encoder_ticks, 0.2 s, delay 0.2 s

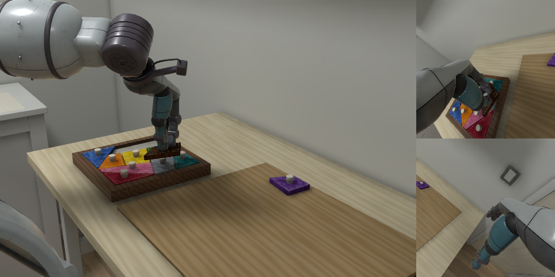R joints 104 79 -30 124 -102 100 -134, 594 -428 289, 0 0 -100, 99 -17 0, 119, tips 21 -13 152, 30 130 154, 6 130 155. L joints 139 50 -99 112 61 -85 87, 784 215 101, 0 0 -100, -91 -41 0, 5, tips 22 -42 153, 34 -66 155, 9 -69 155. Torso joints 281. Base. Camera 60 -452 476, 74 57 -36, 60 -80 -1
3235,2946,1704,3454,892,3189,524,119,21,-13,152,30,130,154,6,130,155,3631,2618,918,3322,2744,1081,3042,5,22,-42,153,34,-66,155,9,-69,155,281,0,0,2048

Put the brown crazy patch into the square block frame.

3235,2946,1704,3454,891,3190,524,119,21,-13,152,30,130,154,6,130,155,3632,2684,908,3248,2736,1103,2992,0,22,-46,152,34,-64,155,9,-66,153,281,0,0,2048
